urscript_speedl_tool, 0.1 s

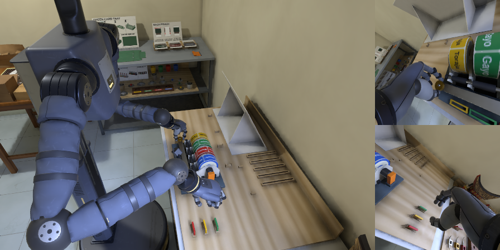R 63 704 473, 0 100 0, 98 0 18, 36, tips 15 21 124, 23 72 125, 6 73 125, -10 40 66, -22 39 60. L -44 813 921, 0 100 0, -57 0 -82, 4, tips 3 -33 124, 27 -60 126, 6 -43 70, -10 -41 63, -22 -40 56. Base. Camera 891, 0 62 79, 100 1 0

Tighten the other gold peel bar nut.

speedl(in_tool([0.000, 0.000, 0.000, 0.00, 0.00, 0.00]), a=5) # right
rq_move(159) # right
set_thumb([0.000, 0.000, 0.000]) # right
set_index([0.000, 0.000, 0.000]) # right
set_middle([0.000, 0.000, 0.000]) # right
set_ring([0.000, 0.000, 0.000]) # right
set_little([0.000, 0.000, 0.000]) # right
speedl(in_tool([0.000, 0.000, 0.000, 0.00, 0.00, 0.00]), a=5) # left
rq_move(251) # left
set_thumb([-0.044, 0.063, 0.005]) # left
set_index([0.033, -0.057, 0.010]) # left
set_middle([0.000, 0.000, 0.000]) # left
set_ring([0.000, 0.000, 0.000]) # left
set_little([0.000, 0.000, 0.000]) # left
set_base([0.000, 0.000, 0.00])
